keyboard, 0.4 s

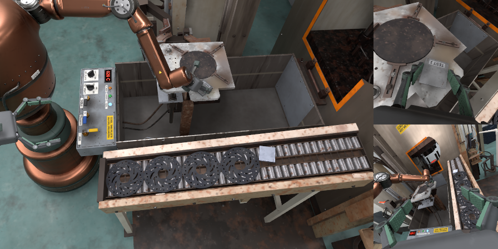R -388 871 503, 88 27 39, 32 26 -91, 138. L 168 1145 899, 46 77 44, 70 -1 -72, 75. Camera 2081, 7 86 50, 100 -8 0

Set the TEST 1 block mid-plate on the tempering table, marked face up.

L> a1 r25 w9 x12
